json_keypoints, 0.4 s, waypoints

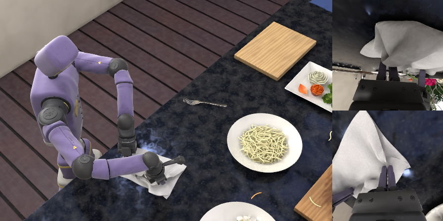R 420 -302 38, 16 15 -98, 42 -90 -7, 2. L 287 -208 27, -4 -49 -87, 100 -7 0, 6. Camera 503 -1168 1440, -3 66 -75, 100 -3 -6
{"right": {"points": [400.6, -319.4, 154.9, 415.2, -292.0, 38.4, 424.5, -311.9, 37.0]}, "left": {"points": [292.1, -149.3, 131.5, 300.3, -209.3, 27.1, 274.4, -207.5, 27.2]}}

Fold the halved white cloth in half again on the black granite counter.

{"right": {"points": [400.8, -319.5, 154.8, 415.8, -293.0, 38.3, 424.2, -311.1, 37.0]}, "left": {"points": [294.1, -149.5, 131.7, 302.2, -209.4, 27.3, 276.1, -207.5, 27.4]}}
